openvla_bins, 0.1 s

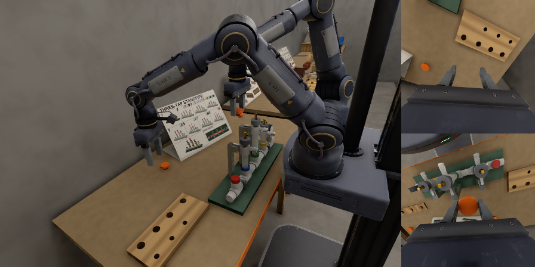R 148 -91 846, 9 88 46, -69 39 -61, 46. L -157 81 732, 9 89 45, -28 46 -84, 56. Base. Camera 628, -9 -89 -45

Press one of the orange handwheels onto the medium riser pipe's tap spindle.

131 138 115 127 119 123 84 128 128 128 128 128 128 131 128 128 128
